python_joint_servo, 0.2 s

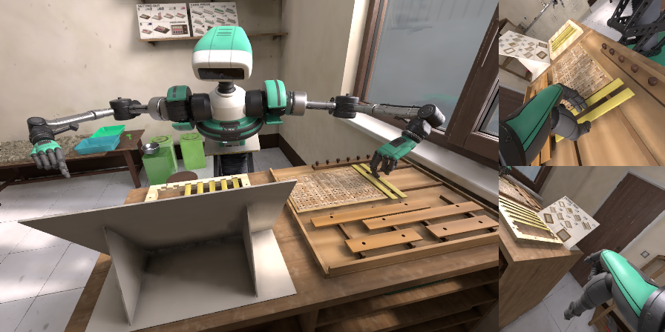R joints 114 115 -91 86 151 -70 -77, 413 -556 112, 38 30 -88, 69 54 48, 72, tips 15 -12 123, 15 105 124, 6 44 74, -10 40 66, -21 39 60. L joints 78 80 -49 66 117 -103 -94, 471 522 50, 0 1 -100, -9 100 1, 25, tips 14 -27 124, 24 -67 125, 6 -67 126, -10 -40 66, -21 -40 59. Torso joints 107. Base. Camera 1102 19 476, -87 5 -49, 9 100 -4
right.servo_j([1.983, 2.012, -1.591, 1.507, 2.631, -1.230, -1.348])
right.gripper.move(0.072)
right.move_thumb(0.015, -0.012, 0.123)
right.move_index(0.015, 0.105, 0.124)
right.move_middle(0.006, 0.044, 0.074)
right.move_ring(-0.010, 0.040, 0.066)
right.move_little(-0.021, 0.039, 0.060)
left.servo_j([1.367, 1.395, -0.849, 1.150, 2.049, -1.804, -1.643])
left.gripper.move(0.025)
left.move_thumb(0.014, -0.027, 0.124)
left.move_index(0.024, -0.067, 0.125)
left.move_middle(0.006, -0.067, 0.126)
left.move_ring(-0.010, -0.040, 0.066)
left.move_little(-0.021, -0.040, 0.059)
torso.move(0.107)
base.move(0.000, 0.000, 0.000)

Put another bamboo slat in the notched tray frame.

right.move_index(0.015, 0.106, 0.124)
left.servo_j([1.361, 1.386, -0.851, 1.124, 2.049, -1.803, -1.654])
left.gripper.move(0.028)
left.move_thumb(0.015, -0.024, 0.124)
left.move_index(0.024, -0.070, 0.125)
left.move_middle(0.006, -0.069, 0.125)
